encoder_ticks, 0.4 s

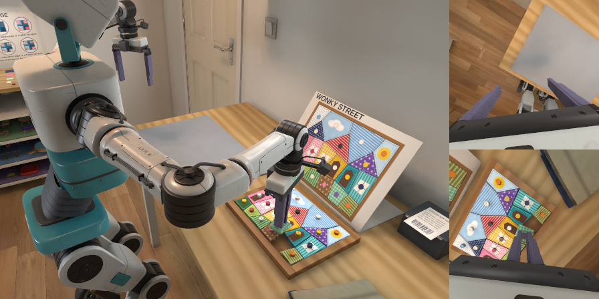R joints 64 85 -65 99 -93 90 84, 391 -497 855, 0 -1 -100, -94 -33 0, 13. L joints 116 66 -84 122 -64 109 -89, 332 280 1045, 0 0 -100, 50 -87 0, 128. Torso joints 306. Base. Camera -94 -908 1451, 50 69 -52, 81 -59 0
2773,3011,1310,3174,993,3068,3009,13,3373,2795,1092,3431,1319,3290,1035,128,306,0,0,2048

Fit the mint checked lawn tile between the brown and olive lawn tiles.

2761,3035,1308,3166,1002,3050,3066,0,3373,2795,1092,3432,1319,3290,1036,128,306,0,0,2048
